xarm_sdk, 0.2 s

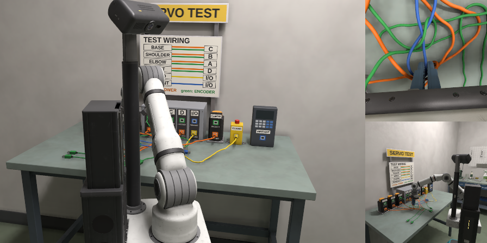R -140 616 65, -13 3 -99, -24 -97 0, 5. Base. Camera -17 -860 557, 11 96 -27, 99 -10 2
arm.set_servo_cartesian([-139.8, 615.5, 65.5, 179.9, 7.6, -14.1])
arm.set_gripper_position(37)
base.move(0.0, 0.0, 0.0)

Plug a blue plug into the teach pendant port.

arm.set_servo_cartesian([-144.9, 617.9, 65.8, 180.0, 7.8, -14.0])
arm.set_gripper_position(52)
